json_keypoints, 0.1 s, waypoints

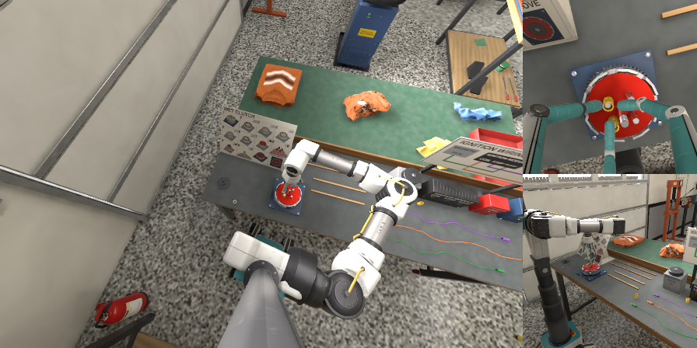R 388 31 121, 0 0 -100, -59 -81 0, 25, tips 0 -19 199, 16 10 199, -17 10 199. Base. Camera 31 18 1115, 34 15 -93, 41 -91 0
{"arm": {"points": [387.5, 30.6, 240.5, 401.0, 48.8, 120.5, 374.2, 12.3, 120.5], "thumb": [0.0, -18.6, 198.7], "index": [15.9, 9.5, 199.0], "middle": [-17.5, 9.7, 198.9]}, "base": [0.0, 0.0, 0.000]}

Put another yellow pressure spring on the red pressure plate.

{"arm": {"points": [393.9, -51.7, 274.6, 405.9, -32.6, 154.6, 381.7, -70.9, 154.6], "thumb": [0.0, -19.2, 199.6], "index": [15.5, 9.6, 199.0], "middle": [-17.4, 9.7, 199.9]}, "base": [0.0, -0.4, 0.000]}
